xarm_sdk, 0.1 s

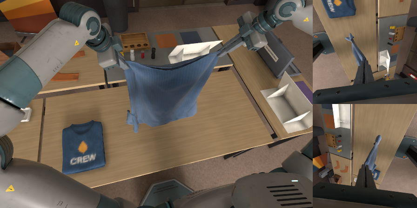R 613 -199 767, 25 35 -90, -96 -1 -27, 3. L 613 207 766, 25 -35 -90, 96 1 27, 3. Base. Camera 158 228 1253, 47 -18 -86, -23 -97 7
right.set_servo_cartesian([612.9, -198.8, 766.8, -163.2, 19.7, -83.8])
right.set_gripper_position(18)
left.set_servo_cartesian([612.9, 206.6, 765.9, 163.5, 20.1, 84.7])
left.set_gripper_position(19)
base.move(0.0, 0.0, 0.0)

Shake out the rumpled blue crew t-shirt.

right.set_servo_cartesian([612.3, -198.8, 768.7, -163.2, 19.8, -83.8])
right.set_gripper_position(0)
left.set_servo_cartesian([612.0, 206.9, 768.1, 163.5, 20.1, 84.7])
left.set_gripper_position(20)
